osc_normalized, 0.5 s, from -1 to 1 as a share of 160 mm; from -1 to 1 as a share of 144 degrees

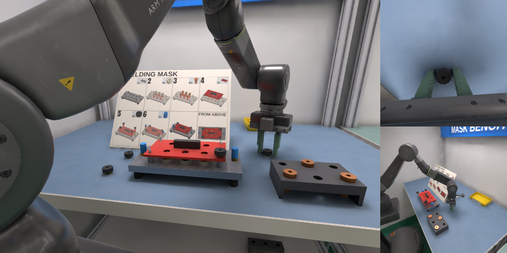R 608 -281 15, 0 0 -100, -37 -93 0, 35. Base. Camera -9 -212 265, 92 28 -28, 28 -96 -2

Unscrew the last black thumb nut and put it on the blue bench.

[-0.007, 0.005, 0.305, 0.001, 0.001, -0.119, 0.37, 0.000, 0.000, 0.000]
